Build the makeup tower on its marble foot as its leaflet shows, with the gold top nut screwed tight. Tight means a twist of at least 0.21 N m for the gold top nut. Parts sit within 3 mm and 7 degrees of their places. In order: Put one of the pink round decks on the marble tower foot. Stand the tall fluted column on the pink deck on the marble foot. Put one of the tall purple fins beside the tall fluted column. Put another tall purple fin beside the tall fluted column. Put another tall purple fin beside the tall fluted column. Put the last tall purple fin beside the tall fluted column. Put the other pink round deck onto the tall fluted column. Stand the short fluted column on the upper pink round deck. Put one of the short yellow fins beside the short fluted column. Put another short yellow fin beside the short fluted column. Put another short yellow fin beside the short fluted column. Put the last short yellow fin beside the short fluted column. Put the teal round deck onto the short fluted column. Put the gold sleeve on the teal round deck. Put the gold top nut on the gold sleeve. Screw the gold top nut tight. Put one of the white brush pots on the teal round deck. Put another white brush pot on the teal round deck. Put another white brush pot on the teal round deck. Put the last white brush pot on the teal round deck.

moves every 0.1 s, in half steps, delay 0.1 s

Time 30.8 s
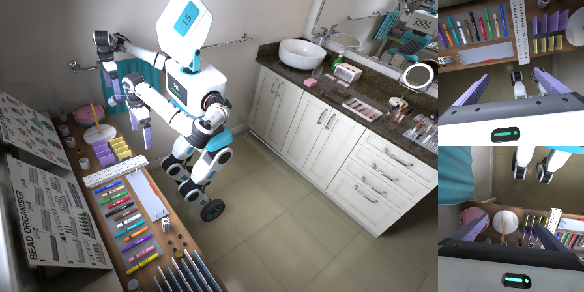C543 R386678523500600500558500419128e375642591 L436687452500600500441500581128e499644418

hold
R500496500 L500496500
R500484500e500484500 L500484500e500484500
R500470500e500468500 L500470500e500468500
R500458500e500460500 L500460500e500460500
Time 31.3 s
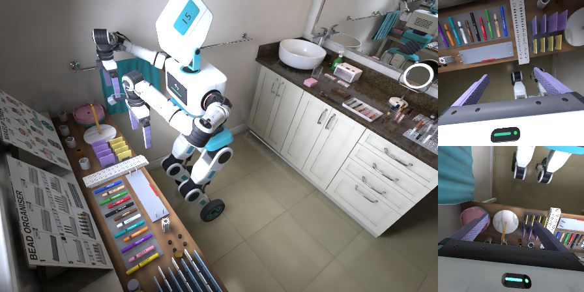C543 R386676523500600500558500419128e375641590 L436684452500600500441500581128e499642418

R500450500e501456498 L500450500e499456502
R500452500e501456498 L500450500e499456502
R500458500e500460500 L500458500e500460500
R500462500e500462500 L500462500e500462500
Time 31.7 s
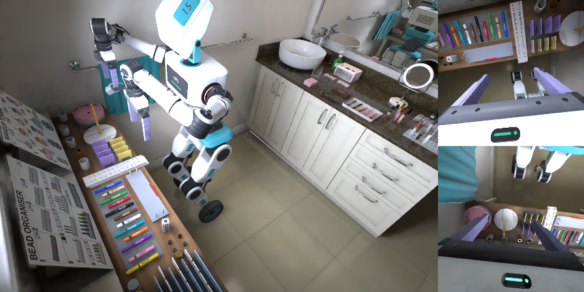C543 R386665523500600500558500419128e375631590 L436673452500600500441500581128e498633418

R500462500e500462500 L500464500e500462500
R500464500e500462500 L500464500e500462500
R500462500e500462500 L500462500e500462500
R500464500e500462500 L500464500e500462500
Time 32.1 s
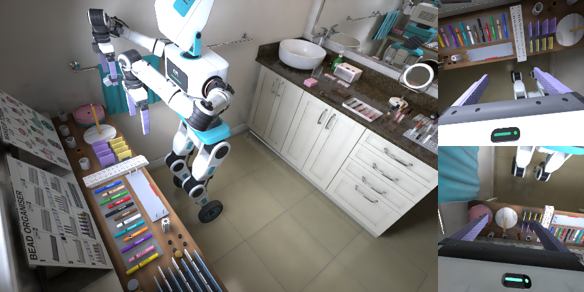C543 R386657523500600500558500419128e375623590 L436665452500600500441500581128e498624419

R500462500e500462500 L500462500e500462500
R500466500e500464500 L500466500e501464498
R500476500e497468503 L500476500e503468497
R500490500 L500490500
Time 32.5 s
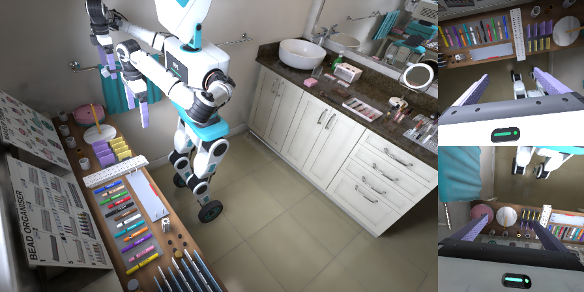C543 R386649523500600500558500419128e375614590 L436657452500600500441500581128e498616418

hold
hold
hold
hold
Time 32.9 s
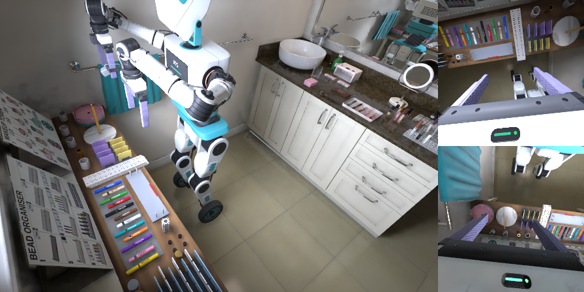C543 R386648523500600500558500419128e375612591 L436657452500600500441500581128e499614418

L500498500
B500500504
B500500510
B500500518
B500500527
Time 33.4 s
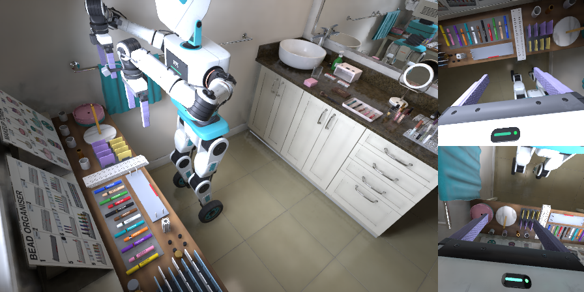C543 R387648522500600500559500420128e374612589 L437656451500600500440500580128e500614418

R501498498 L501500498 B500500535
B500500541
R501500498 B500500548
B500500554
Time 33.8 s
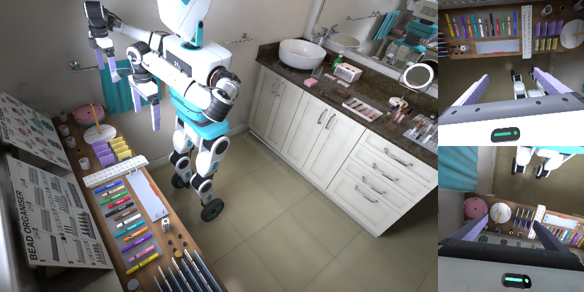C543 R390648511500600500567500426128e370612576 L448656446500600500432500574128e514614420

B500500560
R501500498 L503500500 B500500565
B500500569
B500500573
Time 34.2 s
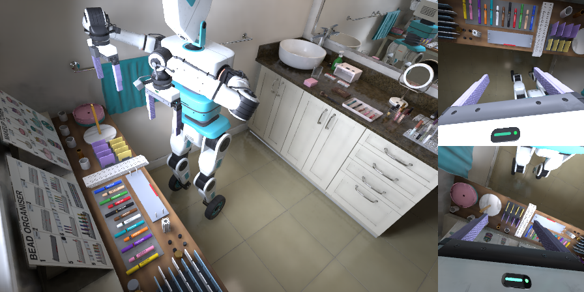C543 R400648489500600500581500442128e367612546 L470656438500600500418500558128e543614428

B500500576
B500500579
B500500580
B500500581
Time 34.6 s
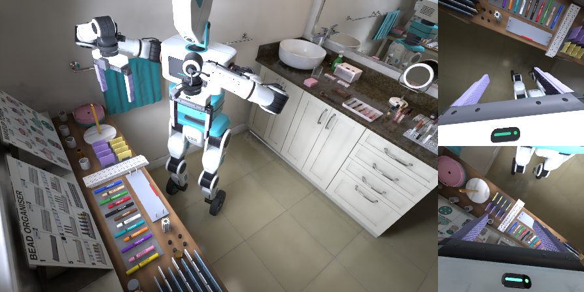C543 R416648468500600500593500463128e371612515 L496656436500600500407500536128e571614443

B500500580
B500500579
B500500578
B500500576
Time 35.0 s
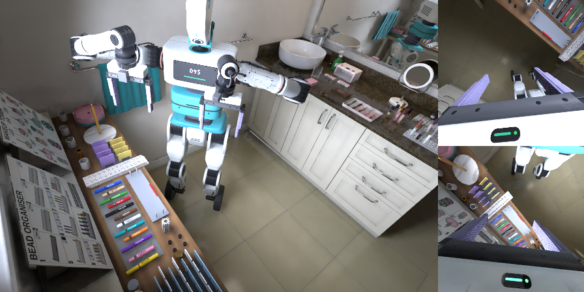C543 R435648453500600500599500484128e379612492 L520656439500600500401500515128e588614459

B500500572
B500500568
B500500563
B500500558
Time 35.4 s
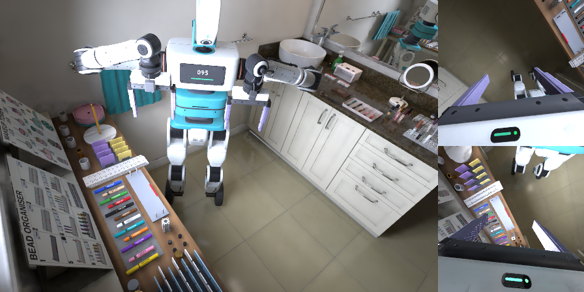C543 R457648442500600500600500507128e394612468 L544656447500600500400500493128e606614483

B500500552
B500500545
L498500499 B500500538
R498500499 B500500531
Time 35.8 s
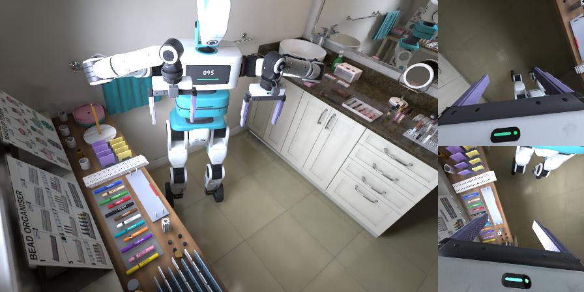C543 R475648438500600500597500523128e408612452 L559656457500600500403500476128e614614502

B500500524
R497500500 B500500516
L498500499 B500500508
B503500507
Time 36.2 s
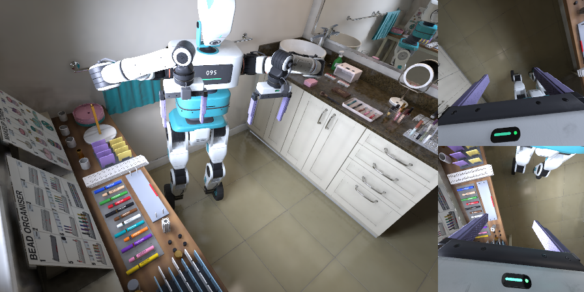C543 R483648436500600500595500531128e415612446 L566656462500600500405500469128e617614511

B512500516
B524501532
B534502547
R507502495 L504502498 B542502558
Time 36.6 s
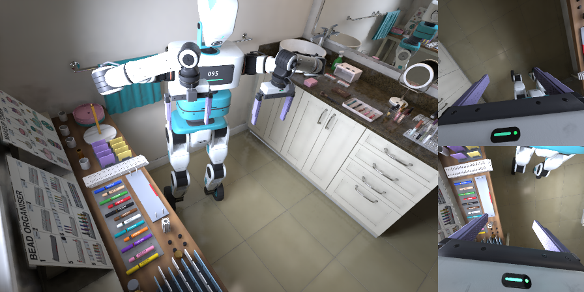C543 R490648432501600500593500536128e422612437 L571656461500600500407500464128e621614513

B547502565
L502500501 B548503568
B547503566
B543503560
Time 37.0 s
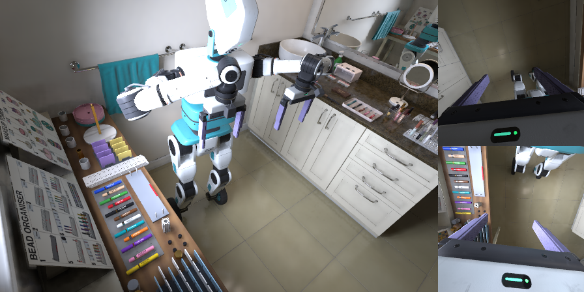C543 R521648414500600500585500553128e453612407 L595656459500600500416500446128e633614520

B536502551
L497498500 B527501538
R496498502 B516500523
hold
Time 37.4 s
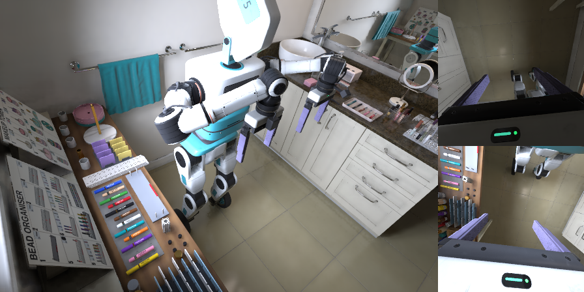C543 R549648405500600500575500566128e483612387 L614656461500600500425500434128e642614527

R493498502 L496498499 B499500495
B499500485
B500500476
B501500469
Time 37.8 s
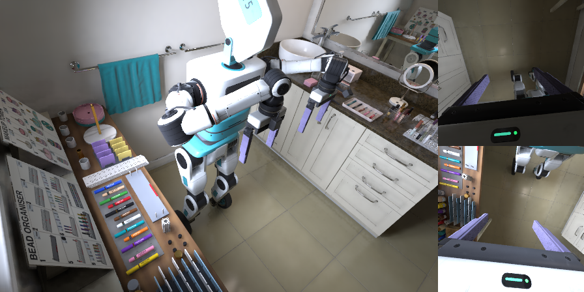C543 R548648404500600500575500566128e482612386 L614656460500600500425500434128e643614525

B501500461
B500500454
R498500499 B500500447
L498500499 B500500441
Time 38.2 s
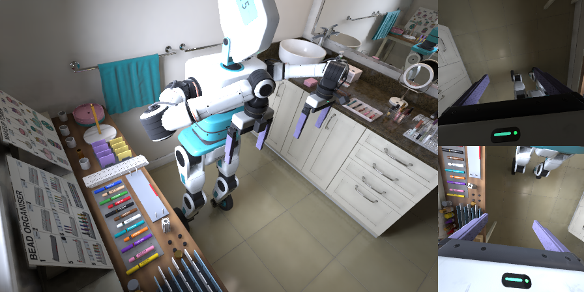C543 R536648401500600500583500556128e468612391 L608656448500600500418500443128e644614510

R498500499 L498500499 B500500435
B500500430
B500500426
B500500424
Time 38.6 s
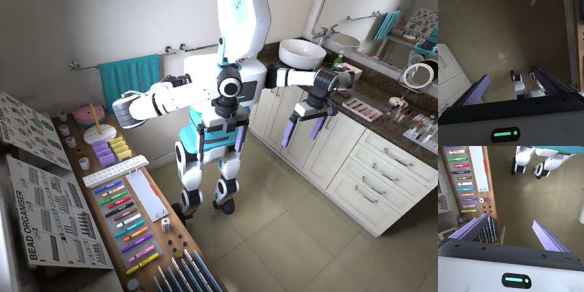C543 R513648399500600500592500539128e445612402 L594656431500600500408500461128e641614484

B500500422
B500500420
B500500420
R499500502 B500500421
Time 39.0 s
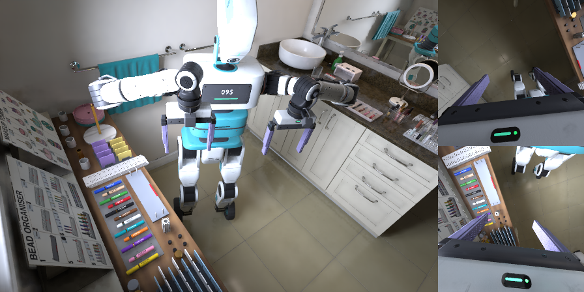C543 R487648402500600500599500515128e422612423 L573656414500600500401500484128e631614454

B500500423
L500500500 B500500425
B500500429
B500500433
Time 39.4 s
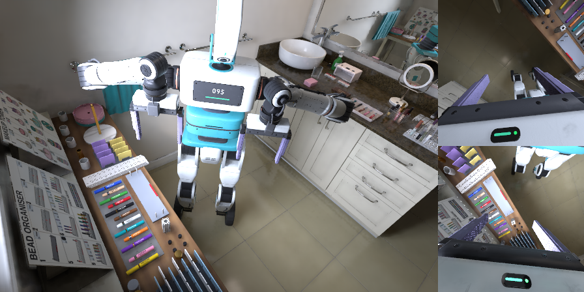C543 R462648413500600500600500491128e404612448 L548656403500600500400500508128e615614428

B500500439
R501500498 B500500445
B500500451
B500500458
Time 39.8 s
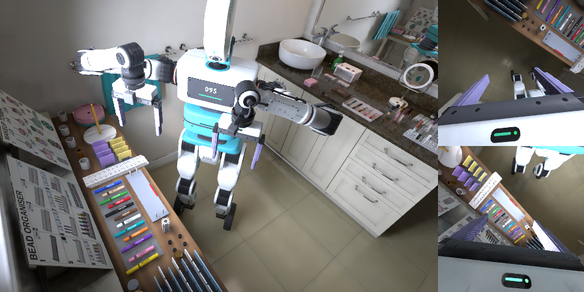C543 R445648425500600500596500472128e394612471 L527656399500600500404500527128e597614411

B500500466
L503500500 B500500475
B500500483
R504500498 L503500500 B500500492
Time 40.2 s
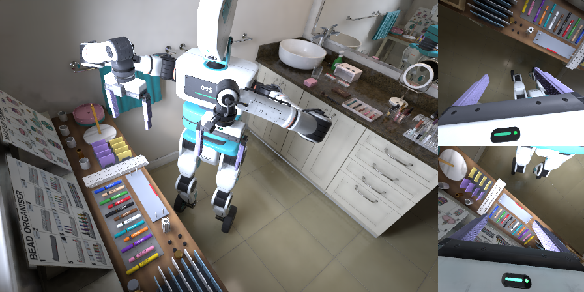C543 R436648433500600500592500462128e391612484 L516656399500600500407500538128e586614402

hold
hold
hold
hold
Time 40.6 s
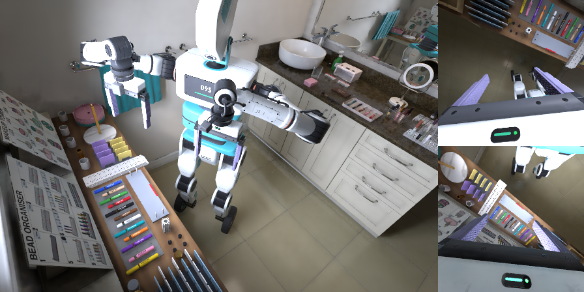C543 R435648434500600500592500460128e390612485 L514656399500600500408500539128e585614402

R488502511500502500460e492494519
R471504526500506500460e483488543
R446510546500512500460e471488577
R427518564500516500500e464500600
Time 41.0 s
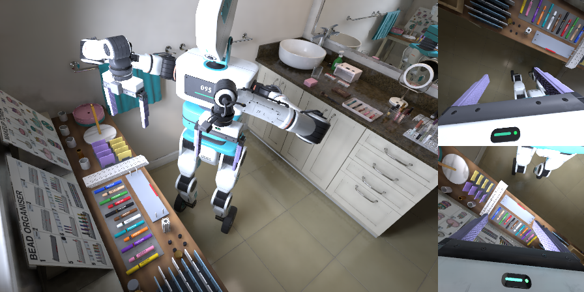C543 R431649438500600500590500457122e387610495 L514656398500600500408500539128e585614402

R414526577500522500460e462526609
R407530582501528498460e467546610
R406534583501532498460e477552610
R406536583502534501470e488550609
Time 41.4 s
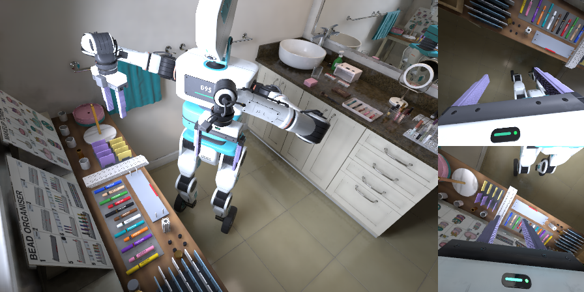C543 R414654452501600499583499444050e381616514 L514656399500600500408500539128e585614402

R406538583502536501500
R407540582502538501500
R415540575502536501500
R423536566502534501500
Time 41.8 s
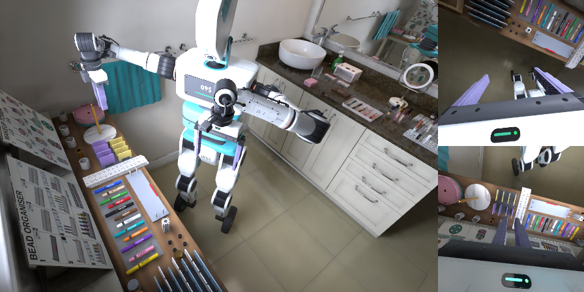C543 R393663471501600499564499423020e380628538 L514656399500600500408500539128e585614402

R432532558502530501500
R444526550502524501500
R452524543502522501500
R454524540502520501500
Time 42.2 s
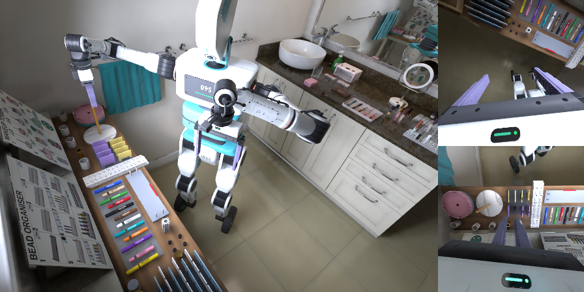C543 R378670484501600499545499411020e384635552 L514656399500600500408500539128e585614402

R443530547502526501500
R425542563502534501500
R413552574500538503500
R411558577500540503500
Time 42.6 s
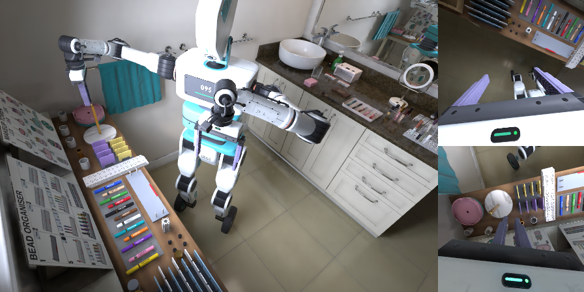C543 R365677495501600500525500403020e389638561 L514656398500600500408500539128e585614401

R412560578502538501500
R415564575500536500500
R416572571500534503500
R419578568500532503500e505508504
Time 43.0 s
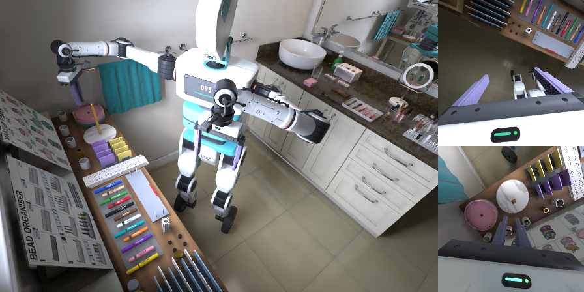C543 R345691513502600500496500400020e393639567 L514656399500600500408500539128e585614402

R431586559500530503500
R443596547500526503500
R460592529500518503500
R479576513500512503500
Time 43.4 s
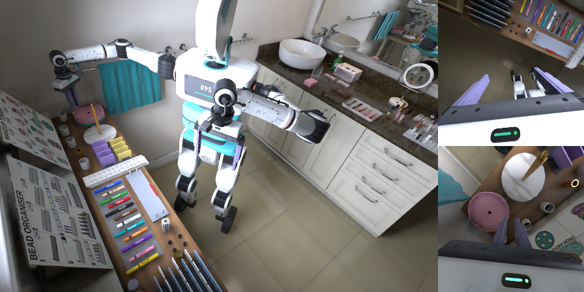C543 R330710526501600500473501404020e393640566 L514656399500600500408500539128e585614402

R493552502
R498532499499502502500
R500518497
R500510497
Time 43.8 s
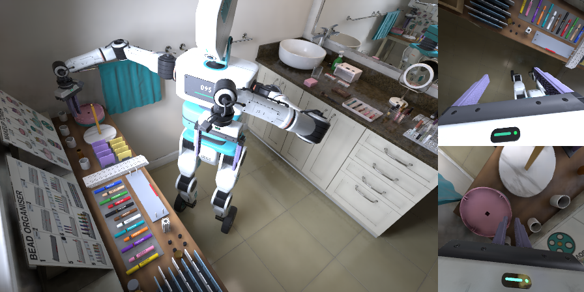C543 R327723529501600500468501405020e391639564 L514656399500600500408500539128e585614402

hold
hold
hold
R499510502
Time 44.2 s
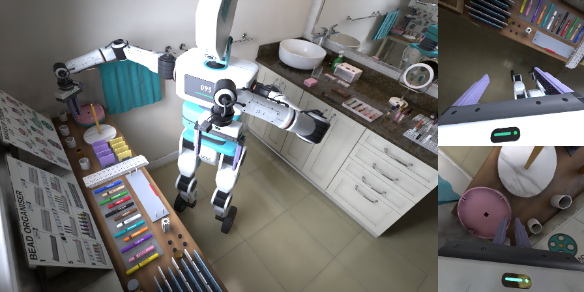C543 R327724528501600500468500405020e391639564 L514656399500600500408500539128e585614402

R497520503
R497524503e497508495
R499524502
R500520500
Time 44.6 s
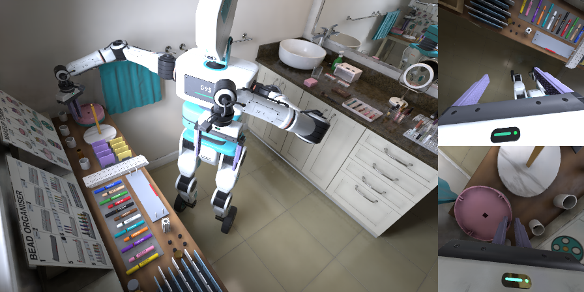C543 R327729529501600500468500405020e390640563 L514656399500600500408500539128e585614402

R501512498
hold
R500502500
hold
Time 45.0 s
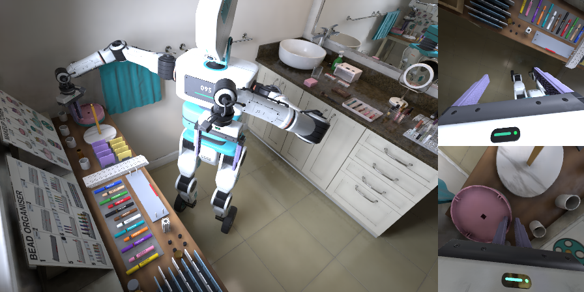C543 R327731529500600500468500405020e390640562 L514656399500600500408500539128e585614402

hold
R500498500500500500480
hold
hold
hold
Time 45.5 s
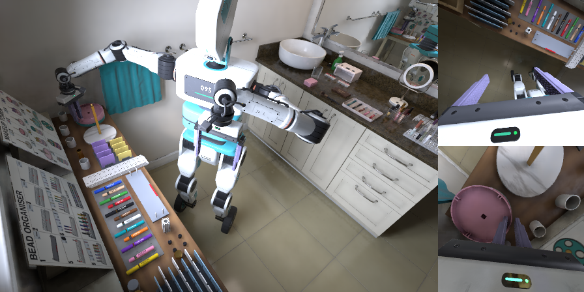C543 R327731529500600500468500405016e390640562 L514656399500600500408500539128e585614402

hold
hold
R500498500
R500486500
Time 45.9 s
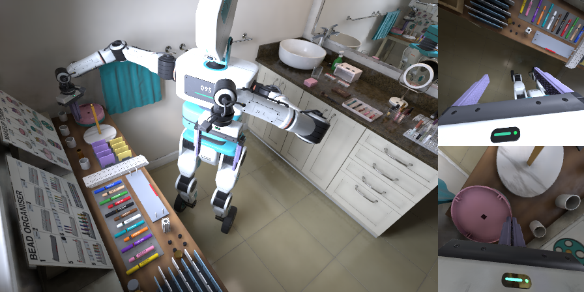C543 R327731529500600500468500405003e390640562 L514656399500600500408500539128e585614402

R500466500
R501436498
R504410495
R508392491
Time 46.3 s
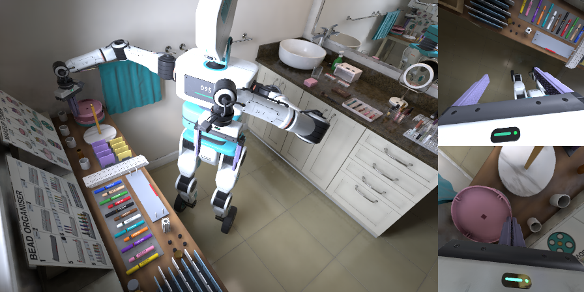C543 R327720528500600500468500405003e391640565 L514656399500600500408500539128e585614402

R513384485e505504504
R520384475
R528388463500498500500
R542400446
